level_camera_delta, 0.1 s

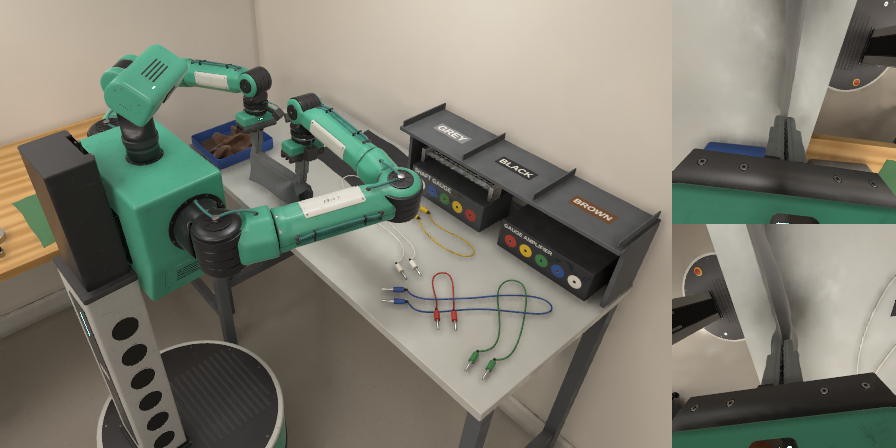R -97 929 1317, -8 100 -5, 78 9 62, 2. L -236 929 1470, -6 100 -5, -77 -8 -64, 2. Base. Camera 1891, 0 64 77, 100 0 0

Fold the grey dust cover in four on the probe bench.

R515515511496500504498 L514514512497500505498 B500500500
